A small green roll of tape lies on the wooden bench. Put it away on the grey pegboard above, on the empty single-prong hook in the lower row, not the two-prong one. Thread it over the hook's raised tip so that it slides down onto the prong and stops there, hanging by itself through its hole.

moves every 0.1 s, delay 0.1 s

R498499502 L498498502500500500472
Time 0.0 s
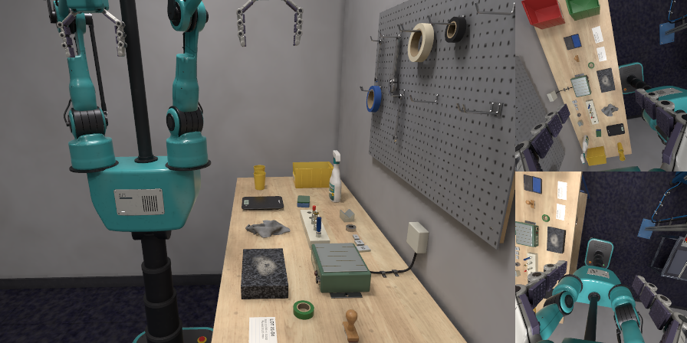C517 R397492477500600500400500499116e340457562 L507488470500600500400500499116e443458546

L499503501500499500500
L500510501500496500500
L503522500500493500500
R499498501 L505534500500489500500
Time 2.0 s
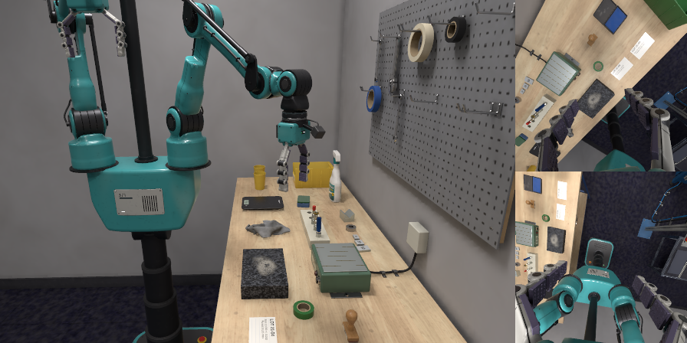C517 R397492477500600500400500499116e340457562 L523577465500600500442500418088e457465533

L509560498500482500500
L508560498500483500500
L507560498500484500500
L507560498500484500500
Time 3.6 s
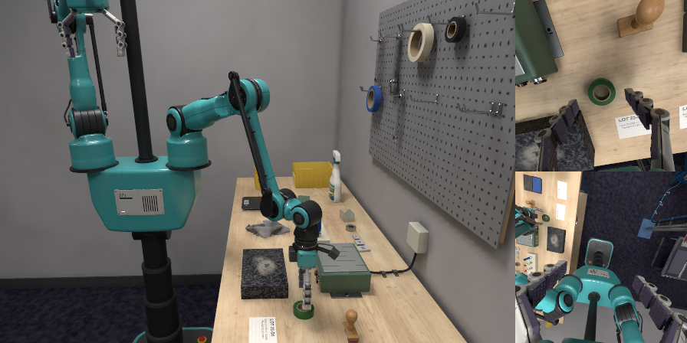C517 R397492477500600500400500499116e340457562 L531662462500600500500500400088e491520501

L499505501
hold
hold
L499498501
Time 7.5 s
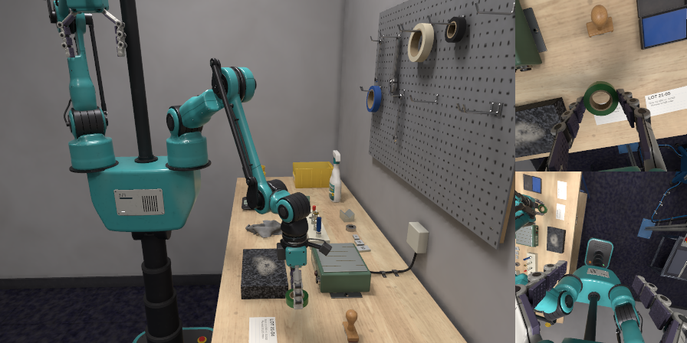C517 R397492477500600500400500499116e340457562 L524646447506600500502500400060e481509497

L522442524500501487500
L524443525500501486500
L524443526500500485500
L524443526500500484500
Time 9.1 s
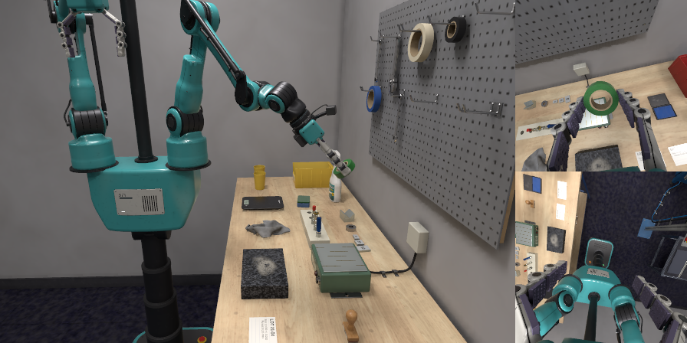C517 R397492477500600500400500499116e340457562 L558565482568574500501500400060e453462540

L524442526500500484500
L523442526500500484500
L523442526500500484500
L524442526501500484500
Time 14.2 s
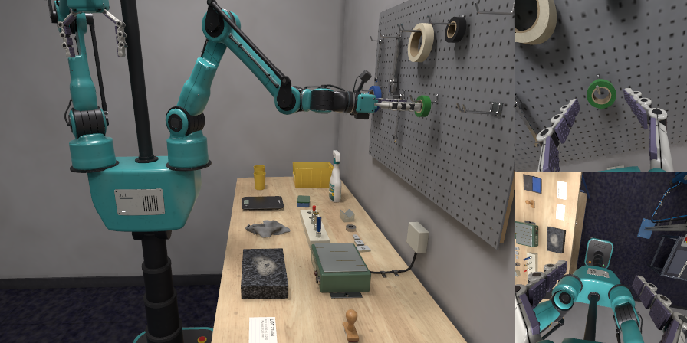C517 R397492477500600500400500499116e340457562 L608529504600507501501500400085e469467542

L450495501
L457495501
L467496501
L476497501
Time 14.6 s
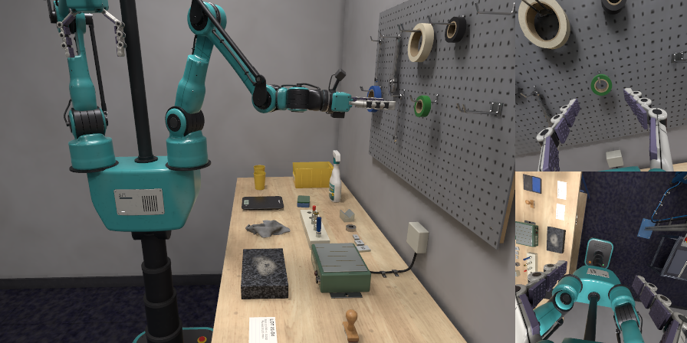C517 R397492477500600500400500499116e340457562 L591527504600507501501500400085e458462545

L486498501
hold
hold
hold
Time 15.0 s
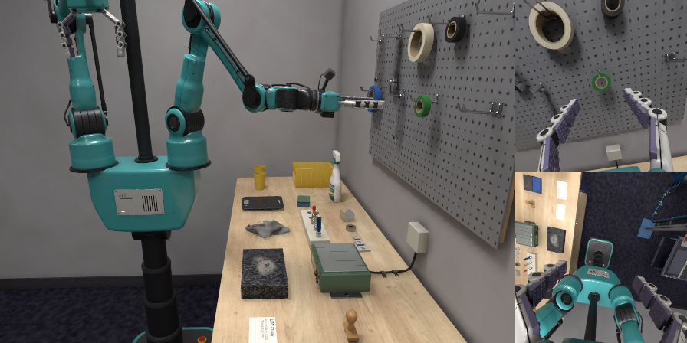C517 R397492477500600500400500498116e340456562 L585527504600507501501500400085e454461546

hold
hold
hold
hold
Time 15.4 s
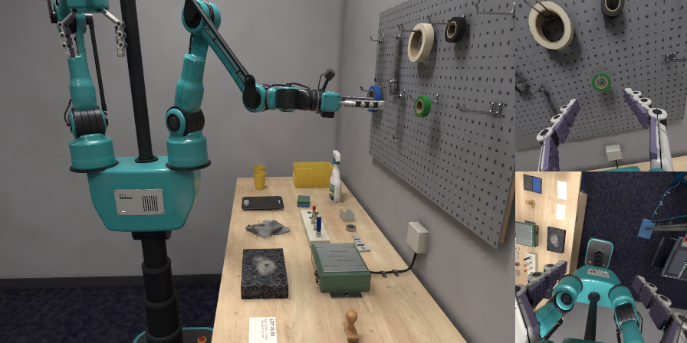C517 R397492477500600500400500499116e340457562 L585527504600507501501500400085e454461546

hold
hold
hold
hold
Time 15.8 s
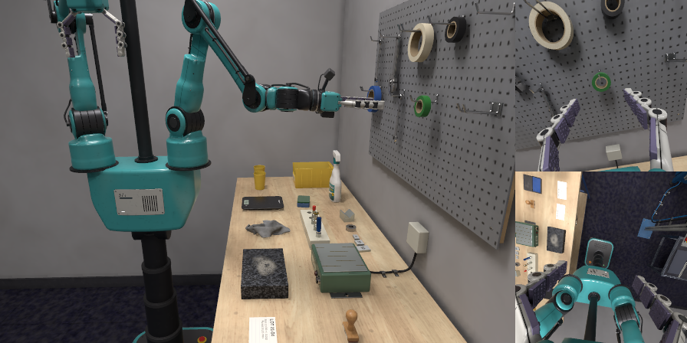C517 R397492477500600500400500499116e340457562 L585527504600507501501500400085e454461546

done
